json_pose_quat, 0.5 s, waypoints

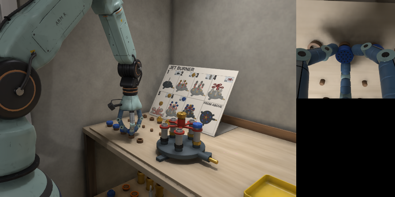R 417 171 43, -1 -1 -100, 48 88 -1, 27, tips 0 -23 145, 17 10 145, -19 11 145. Camera -91 -538 379, 63 74 -23, 76 -65 0
{"arm": {"position": [0.417, 0.171, 0.043], "rotation": [0.003, -0.248, -0.969, 0.005], "gripper": 0.027, "thumb": [0.000, -0.023, 0.145], "index": [0.017, 0.010, 0.145], "middle": [-0.019, 0.011, 0.145]}}

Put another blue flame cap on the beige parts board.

{"arm": {"position": [0.417, 0.171, 0.032], "gripper": 0.012, "thumb": [0.000, -0.014, 0.142], "index": [0.008, 0.004, 0.140], "middle": [-0.009, 0.006, 0.141]}}
